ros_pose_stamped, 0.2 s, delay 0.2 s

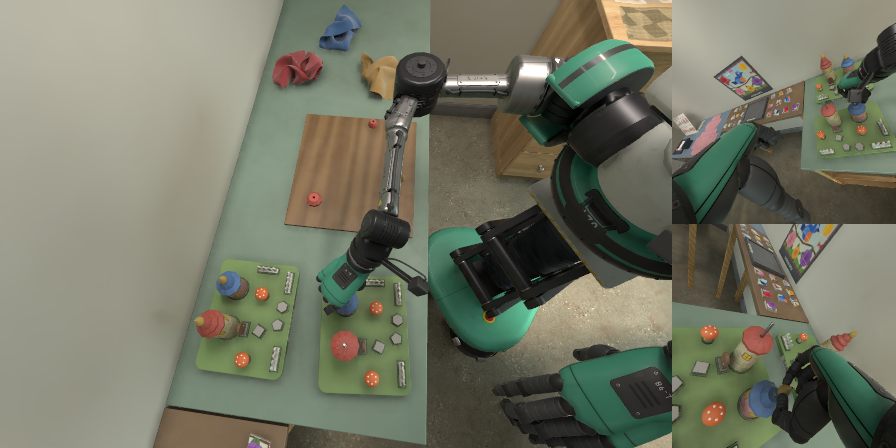R 617 -70 135, 0 -1 -100, 96 30 -1, 5, tips 17 33 106, 18 59 108, 7 45 63, -10 43 56, -22 42 51. L 439 153 361, 0 0 -100, -100 0 0, 96, tips 15 12 123, 21 -106 124, 4 -106 125, -13 -107 122, -28 -104 102. Base. Camera 655 30 797, -12 -37 -92, -92 39 -3
right_pose: {position: {x: 0.6174, y: -0.0697, z: 0.1353}, orientation: {x: -0.594, y: -0.805, z: 0.003, w: 0.000}}
right_gripper: {position: 0.0045}
right_thumb: {thumb_x: 0.0173, thumb_y: 0.0327, thumb_z: 0.1063}
right_index: {index_x: 0.0181, index_y: 0.0595, index_z: 0.1079}
right_middle: {middle_x: 0.0067, middle_y: 0.0449, middle_z: 0.0632}
right_ring: {ring_x: -0.0102, ring_y: 0.0425, ring_z: 0.0563}
right_little: {little_x: -0.0221, little_y: 0.0417, little_z: 0.0510}
left_pose: {position: {x: 0.4388, y: 0.1529, z: 0.3608}, orientation: {x: 0.707, y: -0.707, z: -0.001, w: 0.000}}
left_gripper: {position: 0.0960}
left_thumb: {thumb_x: 0.0151, thumb_y: 0.0120, thumb_z: 0.1231}
left_index: {index_x: 0.0211, index_y: -0.1057, index_z: 0.1242}
left_middle: {middle_x: 0.0040, middle_y: -0.1062, middle_z: 0.1253}
left_ring: {ring_x: -0.0125, ring_y: -0.1069, ring_z: 0.1215}
left_little: {little_x: -0.0281, little_y: -0.1044, little_z: 0.1022}
base: {forward: 0.0000, left: 0.0000, turn_left: 0.000}

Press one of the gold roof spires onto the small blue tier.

right_pose: {position: {x: 0.6176, y: -0.0695, z: 0.1323}, orientation: {x: -0.594, y: -0.804, z: 0.001, w: -0.001}}
right_gripper: {position: 0.0011}
right_thumb: {thumb_x: 0.0182, thumb_y: 0.0337, thumb_z: 0.1053}
right_index: {index_x: 0.0191, index_y: 0.0555, index_z: 0.1059}
right_middle: {middle_x: 0.0067, middle_y: 0.0449, middle_z: 0.0642}
right_ring: {ring_x: -0.0102, ring_y: 0.0428, ring_z: 0.0571}
right_little: {little_x: -0.0212, little_y: 0.0417, little_z: 0.0519}
left_pose: {position: {x: 0.4385, y: 0.1527, z: 0.3610}, orientation: {x: 0.707, y: -0.707, z: 0.000, w: 0.000}}
base: {forward: 0.0001, left: 0.0000, turn_left: 0.000}
